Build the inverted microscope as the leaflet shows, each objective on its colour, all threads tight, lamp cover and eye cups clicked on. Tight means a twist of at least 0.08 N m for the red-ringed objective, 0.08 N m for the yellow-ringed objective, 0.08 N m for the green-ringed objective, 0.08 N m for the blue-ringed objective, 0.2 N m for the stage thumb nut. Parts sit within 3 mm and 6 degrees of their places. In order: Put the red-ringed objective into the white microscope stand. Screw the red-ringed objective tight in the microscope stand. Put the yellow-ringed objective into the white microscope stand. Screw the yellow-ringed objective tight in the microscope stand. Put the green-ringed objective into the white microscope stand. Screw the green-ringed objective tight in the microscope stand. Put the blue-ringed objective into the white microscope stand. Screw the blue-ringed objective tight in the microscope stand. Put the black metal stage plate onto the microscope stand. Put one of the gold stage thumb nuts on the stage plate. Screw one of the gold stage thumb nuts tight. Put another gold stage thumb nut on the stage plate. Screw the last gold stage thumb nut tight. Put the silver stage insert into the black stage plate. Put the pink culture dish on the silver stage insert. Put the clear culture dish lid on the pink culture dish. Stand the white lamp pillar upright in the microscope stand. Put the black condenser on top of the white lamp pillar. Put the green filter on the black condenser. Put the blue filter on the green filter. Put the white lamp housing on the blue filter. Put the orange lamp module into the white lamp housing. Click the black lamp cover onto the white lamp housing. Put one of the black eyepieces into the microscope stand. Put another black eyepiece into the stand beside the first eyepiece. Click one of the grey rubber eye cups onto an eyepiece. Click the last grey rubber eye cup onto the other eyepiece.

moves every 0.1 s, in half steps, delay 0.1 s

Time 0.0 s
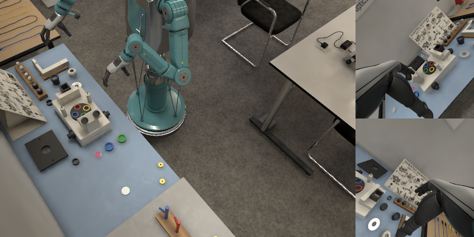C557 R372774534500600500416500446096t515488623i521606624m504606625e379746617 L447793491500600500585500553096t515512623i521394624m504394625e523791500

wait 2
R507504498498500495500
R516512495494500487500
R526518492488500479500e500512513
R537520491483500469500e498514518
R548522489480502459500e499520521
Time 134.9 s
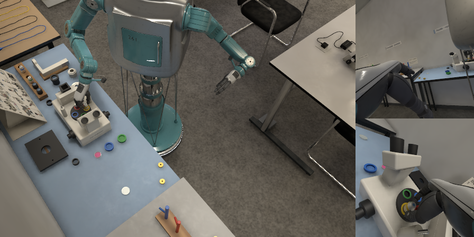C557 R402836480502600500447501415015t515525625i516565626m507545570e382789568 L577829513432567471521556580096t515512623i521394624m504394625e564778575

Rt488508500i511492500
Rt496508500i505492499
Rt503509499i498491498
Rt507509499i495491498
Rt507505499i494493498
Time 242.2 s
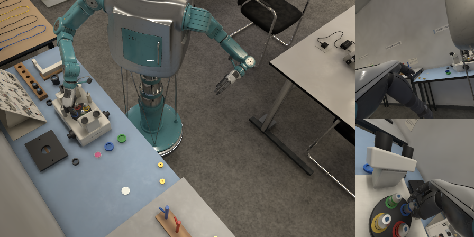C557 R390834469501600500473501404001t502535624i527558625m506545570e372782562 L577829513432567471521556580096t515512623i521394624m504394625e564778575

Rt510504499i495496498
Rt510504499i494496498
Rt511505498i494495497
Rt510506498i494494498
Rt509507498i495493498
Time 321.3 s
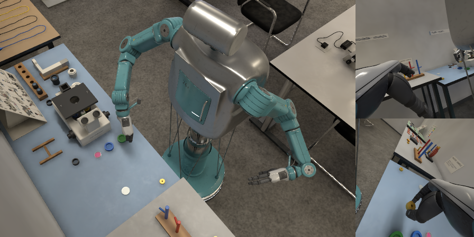C557 R461836440500600500528500404010t515529624i515565625m506544564e459775533 L614829386427567514563556555096t515512623i521394624m504394625e639778443

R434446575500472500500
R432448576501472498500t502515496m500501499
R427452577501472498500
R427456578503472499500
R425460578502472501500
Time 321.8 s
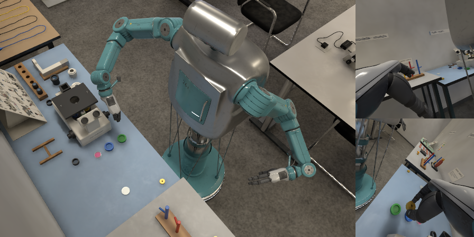C557 R443823460500600500551500414010t515529624i515565625m506545563e453759544 L614829386428567514563556555096t515512623i521394624m504394625e639778443

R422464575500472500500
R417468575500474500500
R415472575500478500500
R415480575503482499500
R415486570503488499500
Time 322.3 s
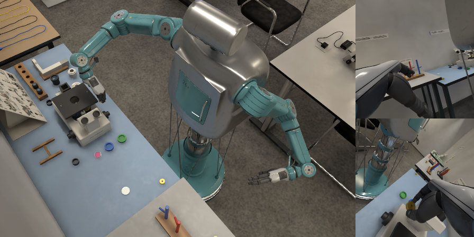C557 R422815481500600499569499427010t515529624i515565625m506545563e451753545 L614829386428567514563556555096t515512623i521394624m504394625e639778443

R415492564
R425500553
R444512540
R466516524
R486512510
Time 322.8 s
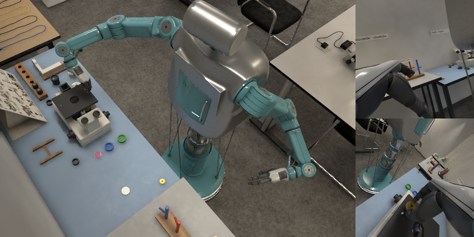C557 R405815493501600499570499429010t515529624i515565625m506545563e447754536 L614829386428567514563556555096t515512623i521394624m504394625e639778443

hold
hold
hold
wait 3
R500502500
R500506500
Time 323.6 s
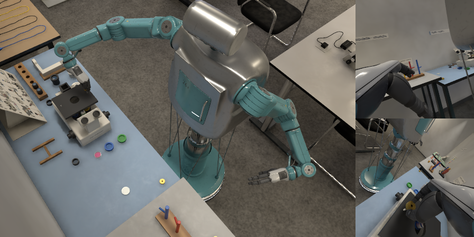C557 R405816493500600500570500429010t515529624i515565625m506545563e447754536 L614829386428567514563556555096t515512623i521394624m504394625e639778443

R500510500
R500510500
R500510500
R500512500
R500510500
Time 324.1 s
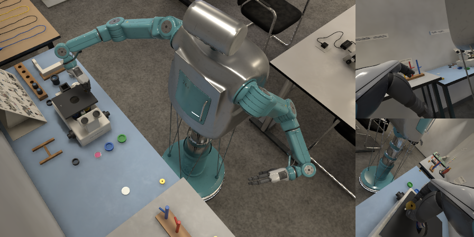C557 R405818493500600500570500429010t515529624i515565625m506545563e447756535 L614829386428567514563556555096t515512623i521394624m504394625e639778443

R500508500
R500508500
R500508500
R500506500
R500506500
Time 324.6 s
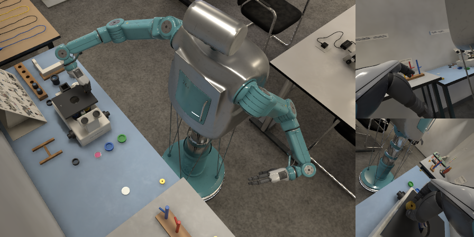C557 R405820493500600500570500429010t515529624i515565625m506545563e447756534 L614829386428567514563556555096t515512623i521394624m504394625e639778443

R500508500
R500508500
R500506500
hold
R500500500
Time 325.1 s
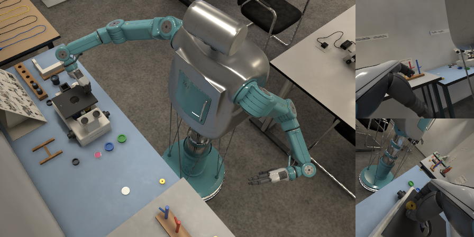C557 R405822493500600500570500429010t515529624i515565625m506545563e447757533 L614829386428567514563556555096t515512623i521394624m504394625e639778443

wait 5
Rt501506499i501494499m500500501
Rt500498500i500502500m500500502
Rt500495500i501505500m500500503
Rt495497500i504503500
Rt489500500i510500500m500500502
Rt485505500i514495500m500500502
Rt487508500i513493500
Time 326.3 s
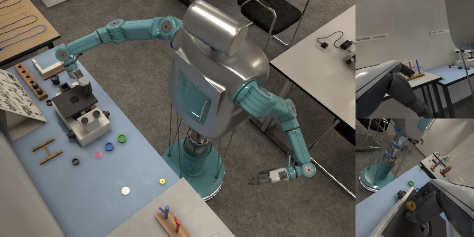C557 R405822493500600500570500429016t508526624i522569626m506545566e447757533 L614829386428567514563556555096t515512623i521394624m504394625e639778443

Rt494508500i506492500m500500502
Rt502509500i499492499
Rt507510499i495491498
Rt508506499i495493498
Ri495494498m500500501
